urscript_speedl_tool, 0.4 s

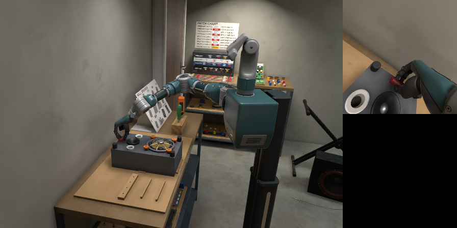R -253 692 1364, -3 100 1, -98 -4 21, 11, tips 15 32 125, 24 58 125, 6 58 125, -10 43 56, -22 42 51. Base. Camera 836, 1 37 93, 100 -2 0

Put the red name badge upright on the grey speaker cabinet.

speedl(in_tool([0.003, 0.000, 0.014, 0.00, 0.00, 0.00]), a=5)
rq_move(255)
set_thumb([0.000, 0.000, 0.000])
set_index([0.000, 0.000, 0.000])
set_middle([0.000, 0.000, 0.000])
set_ring([0.000, 0.000, 0.000])
set_little([0.000, 0.000, 0.000])
set_base([0.000, 0.000, 0.000])
